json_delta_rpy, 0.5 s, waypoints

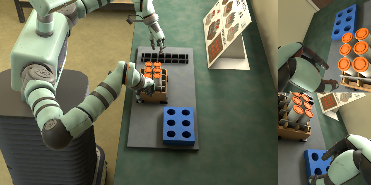R 483 -215 174, 0 0 -100, 71 70 0, 23, tips 13 15 105, 12 64 105, 5 37 62. L 515 72 179, 0 0 -100, -71 70 0, 15, tips 12 -20 105, 12 -59 105, 5 -37 63. Base. Camera 544 -1227 1146, -6 73 -68, 100 7 -2

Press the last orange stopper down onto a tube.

{"right": {"position": {"x": -0.4, "y": 1.4, "z": 0.2}, "rotation": {"roll": -0.1, "pitch": 0.0, "yaw": 0.0}, "thumb": {"thumb_x": 0.2, "thumb_y": 0.1, "thumb_z": 0.0}, "index": {"index_x": 0.0, "index_y": -0.4, "index_z": 0.0}, "middle": {"middle_x": 0.0, "middle_y": 0.1, "middle_z": -0.5}}, "left": {"position": {"x": -14.3, "y": 93.0, "z": 8.5}, "rotation": {"roll": 0.0, "pitch": 0.3, "yaw": 0.0}, "grip": 0.22, "thumb": {"thumb_x": 0.1, "thumb_y": 1.8, "thumb_z": -0.1}, "index": {"index_x": -0.2, "index_y": -1.9, "index_z": 0.0}, "middle": {"middle_x": -0.1, "middle_y": 0.0, "middle_z": 0.7}}, "base": {"forward": 0.1, "left": -0.1, "turn_left": 0.0}}
